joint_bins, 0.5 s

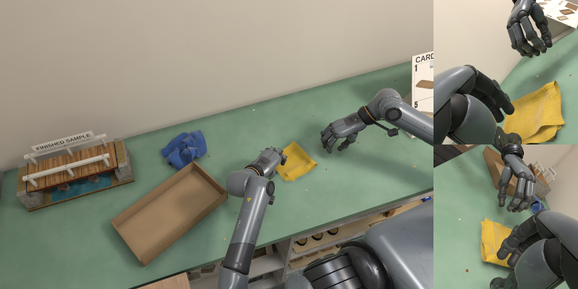R joints 19 51 -18 122 84 -70 -31, 499 -129 84, 5 17 -98, 25 95 18, 24, tips 17 26 123, 25 67 125, 6 67 124, -14 67 121. L joints 9 46 -24 123 72 -41 -25, 524 76 63, 25 -43 -87, -43 75 -50, 25, tips 17 -26 123, 25 -67 124, 6 -67 124, -14 -67 121. Torso joints 655. Camera -50 464 1027, 60 -19 -77, -38 -92 -7

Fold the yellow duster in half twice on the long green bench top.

144 122 118 115 129 123 122 127 128 117 128 129 140 128 128 140 128 128 138 128 132 129 126 126 139 125 119 123 128 138 128 129 118 128 128 118 128 128 118 128 128
